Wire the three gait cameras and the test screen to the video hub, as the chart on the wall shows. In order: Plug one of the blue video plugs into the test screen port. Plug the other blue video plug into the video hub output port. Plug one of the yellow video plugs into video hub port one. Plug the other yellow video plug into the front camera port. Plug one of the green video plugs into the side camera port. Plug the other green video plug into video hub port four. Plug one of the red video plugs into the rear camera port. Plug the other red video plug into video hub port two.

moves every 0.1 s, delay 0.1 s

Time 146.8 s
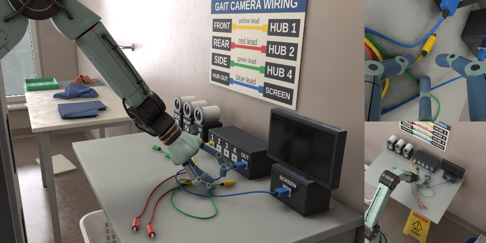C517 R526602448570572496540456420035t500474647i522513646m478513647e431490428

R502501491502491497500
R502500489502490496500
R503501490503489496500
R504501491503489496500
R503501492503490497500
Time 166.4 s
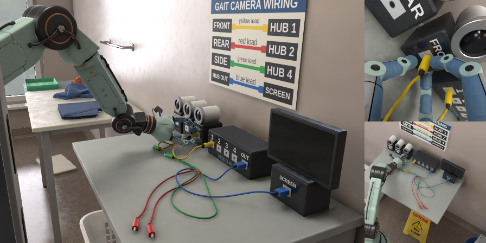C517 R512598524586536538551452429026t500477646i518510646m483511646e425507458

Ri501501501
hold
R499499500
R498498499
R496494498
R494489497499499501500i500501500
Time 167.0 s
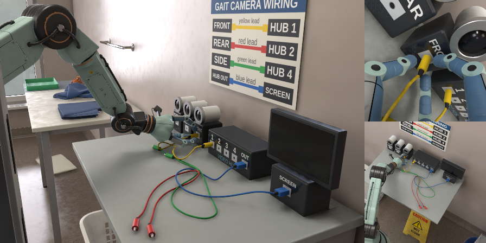C517 R511597523586535538551452429028t500478647i519511647m481511646e424506457

R493483497497496505500
R494476497495491509500
R493477496495487510500
R493485495496486508500
R493493495496485506500
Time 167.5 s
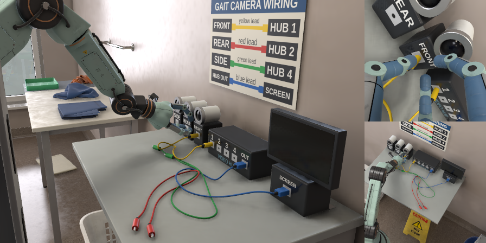C517 R507587522573549548568454443028t500478647i519512647m481511646e421493447

R493497495497484505500
R492498496498483504500
R492497497498483503500
R491498497498482503500
R491499498499481502500
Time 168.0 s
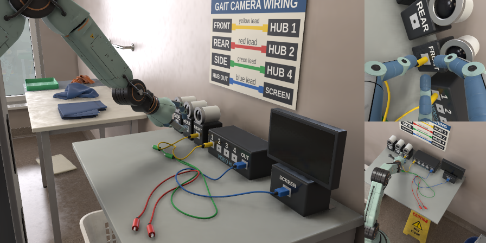C517 R502585520552555565585457469028t500478647i519512647m481511646e423489440

R491499498499480502500
R491500498499480502500
R492500497499480502500
R492501497500481502500
R492500498500481501500
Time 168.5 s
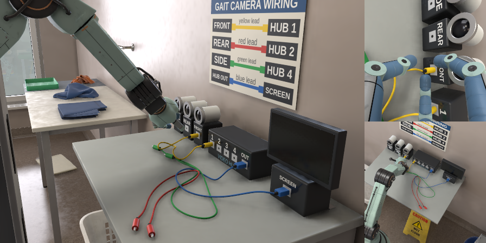C517 R497585519525558578591458501028t500478647i519512647m481511646e427490435

R492501499499481501500
R492501499499482501500
R493501498499483501500
R493501499499483501500
R494501499499483501500
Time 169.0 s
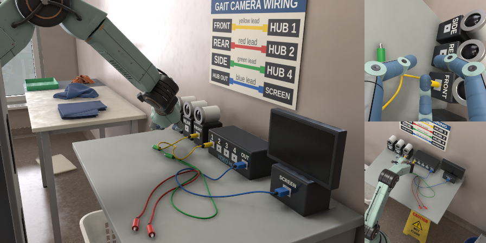C517 R492585518498559580586460532028t500478647i519512647m481511646e433495434

R495502499499483500500
R495502499499483500500
R495502499498483500500
R495503499498482500500
R495503499499481500500
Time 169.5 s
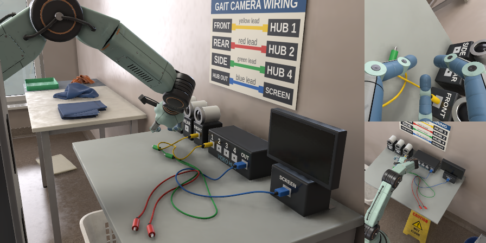C517 R488587517473562574571461559028t500478647i519512647m481511646e439503436

R495505500499482500500
R495505500499482499500
R495505500499481499500
R496505500500483499500
R497505500500486499500
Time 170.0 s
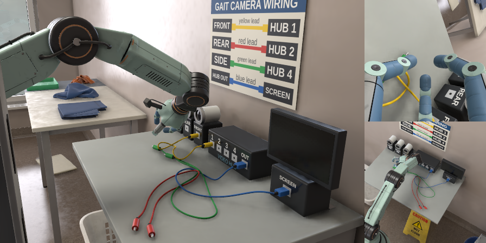C517 R485589516451564560547461579028t500478647i519512647m481511646e445516440

R497503499500490500500
R499502500500493500500
R500501500
R500501500500499500500
hold
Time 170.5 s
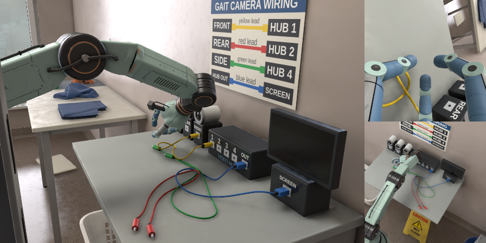C517 R484590516445564554537461584028t500478647i519512647m481511646e447522442

R500500500
hold
Rt500503499i496497498m502498499
R498501501t500510496i487492494m511493495
R497502503t500504499i495497498m504497499
R497503504t500510496i488493494m513493494
R497506505t500499501i501501501m499501501
R496508505t500496503i506504504m495503504
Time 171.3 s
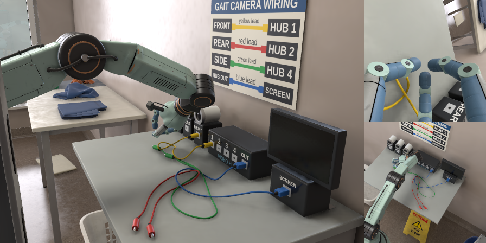C517 R483591517445564554537461584006t500487643i508505642m491505642e446522443

R496510504i509505505m492505505
R497511502
R499511501
R500511500t500499500
R500511499
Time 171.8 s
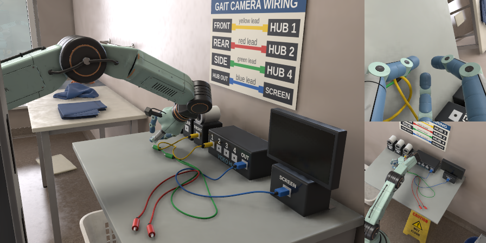C517 R482597519445564554537462584021t500481647i516510646m484509647e447525444

R501511498
R503508497
R505505495501500501500
R506503494
R505502496
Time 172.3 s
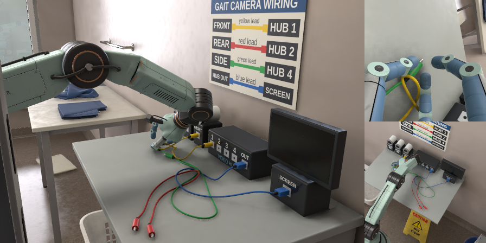C517 R483601517444563554538461584022t500481647i516510646m484510647e449528443

hold
hold
hold
R500502499
R499504499501499501500
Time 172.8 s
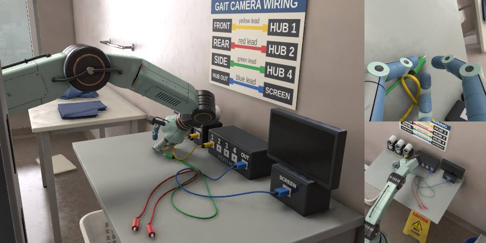C517 R484602516444563554538461584022t500481647i516510646m484510647e449529443

R499506499
R500505499501499501500
R500503499m499500500
hold
hold
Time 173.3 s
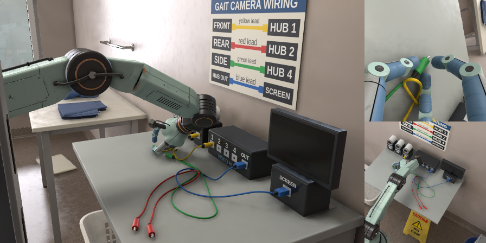C517 R484604516443561554537460584022t500482646i516510646m483510647e450531443

Rt500501499i498499499m502498499
Rt500505498i494496497m507496497
Rm507496497
hold
Rt500501500i500500501m501498499
Ri501501501
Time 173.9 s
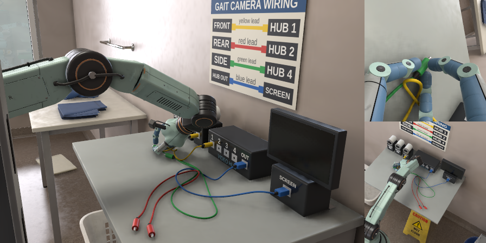C517 R484604516443561554537460584012t500485645i511506644m488508645e450531443

hold
Rm501498500
hold
hold
R499498502i499500500m502498499
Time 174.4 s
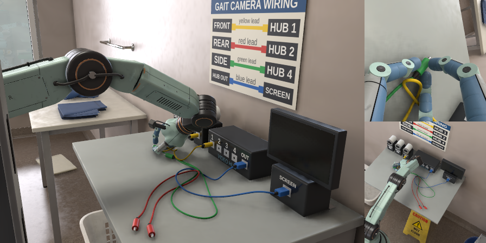C517 R484604516443561554537460584014t500484646i512507645m487508646e450531443

R498496504i499499500
R496495507
R495495509500501500500t500502500
R493495511500505500500m502498499
R491496512500509500500t500503499i499500500m503498499
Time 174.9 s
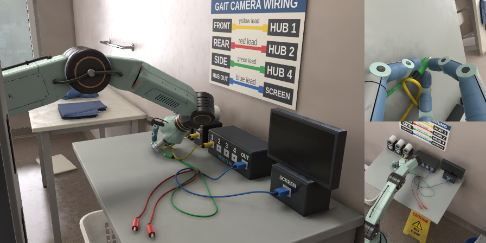C517 R482602519444561555538460583013t500484646i511506645m488508645e448528444

R490497512500514500500m503497499
R490498511500517500500t500504498i498499499
R490498511500518500500m504497498
R491498511500518500500i498499499m504496498
R491498512500518500500
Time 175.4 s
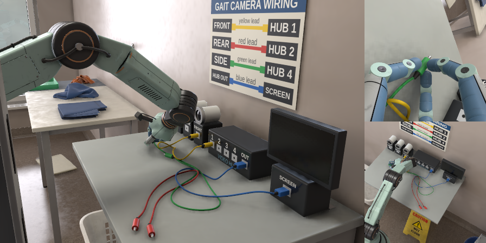C517 R477600526461561569560460569010t500485646i509506644m489508646e440512444

R492499511500516499500
R493500511499514499500t500504499
R494500511499514499500
R494500512500514498500
R493500512500514498500
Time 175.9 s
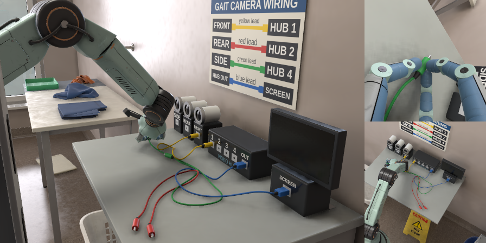C517 R474600532483562577577460549009t500486646i508505644m489508646e433502445

R493499512500514498500
R493499512500514498500
R493499512500514498500
R494500512499514498500
R494500513499514497500i499499500m503494498
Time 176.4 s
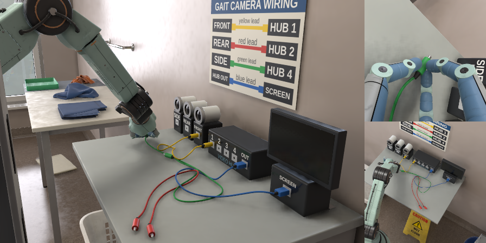C517 R471600539506562578586457528009t500486646i508505644m489509646e425497448

R494500512500514497500
R495500511500515497500
R495499512500515497500
R495499513500515497500
R496499513500515496500i501500500m502495498
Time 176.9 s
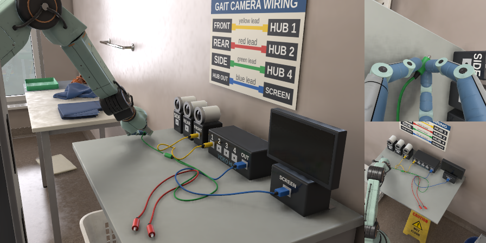C517 R468600545529562573588452505008t500486646i508504644m489508646e417495454

R497500513500515496500i501501500
R497500513500515496500t500503499i501501501
R497501513500515496500
R497501512500516495500t500504498i499500500
R498501512500516495500i500500499
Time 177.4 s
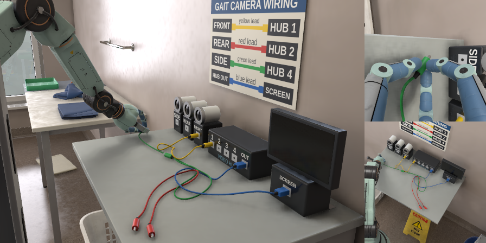C517 R467600552552559562583447482010t500485646i509505645m489508646e409498462

R498501511499516495500t500503499m501496499
R499500512499516494500i501500501
R499500512499516494500t500504498i500499500m503494497
R499501510500513495500i499499500
R500501508500510496500
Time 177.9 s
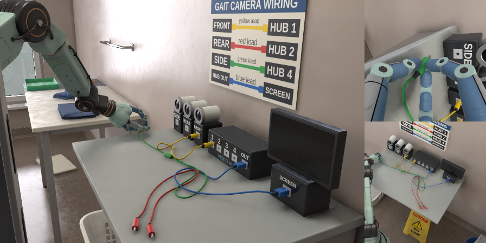C517 R466600558572554543569439461009t500486646i509505644m489508646e403506472

R500500505500508497500t500505498m503495498
R500499503500505498500
Ri499500500
Rm504494498
R500500500
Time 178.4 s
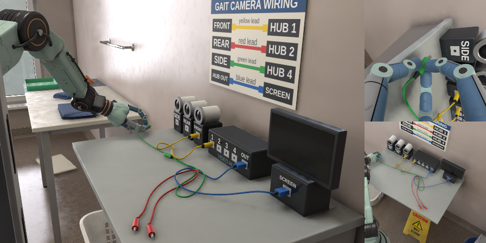C517 R467600559578551536563437455008t500486646i508504644m489508646e401510475

Rt500504499i501500500m503495498
Rt500503499i502501501m501496498
R500500501499501499500t500502499i503502501m500496499
R499501502498503497500m500497499
R498503506496505494500t500501499i503502501
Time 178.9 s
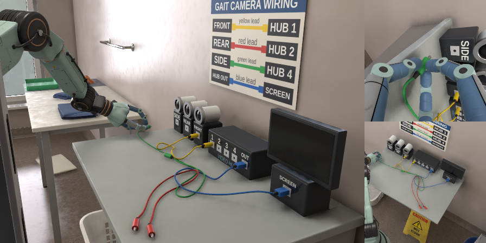C517 R467600560579550535561436454010t500486646i509505645m488508646e400511476

R497504509494506491500t500502499i501501501
R496506511492507489500t500503499i498499500m504496498
R495508511490507488500t500499501i502501501m499501501
R495508509491505490500
R496507506494503492500
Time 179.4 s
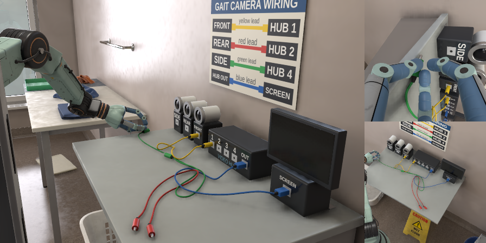C517 R465603564590539519544420458009t500487646i511506646m490507646e395527485

R498506504496501495500
R499505502497500498500m498498500
R500503501499500499500
hold
R501502500m497495500
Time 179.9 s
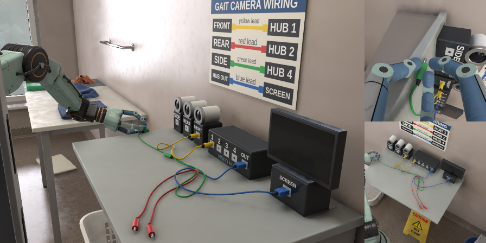C517 R464604565593534515537415462014t500486647i512507646m489512646e394532487

Rm497494500
Rt500495500i504502500m492496500
R501501500500500501500m491496501
R501500499m490496501
R501499498m491495501
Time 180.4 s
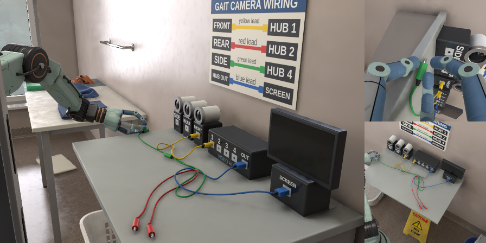C517 R464604565593534515537415462022t500481647i516509646m486513646e394532487

R501498497m492493501
R502497497501498502500m493493500
R503497497502496503500
R503497496504493506500m496495500
R502498496505490509500
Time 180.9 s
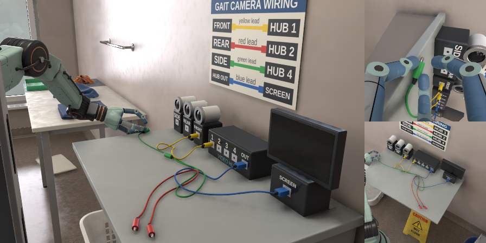C517 R465603564590538521543418462023t500481647i516509646m481508646e396525484

R502497495506488511500
R503498495507487512500m499498500
R503499495507487513500
R503499495507487513500
R503499496507489513500m500499501
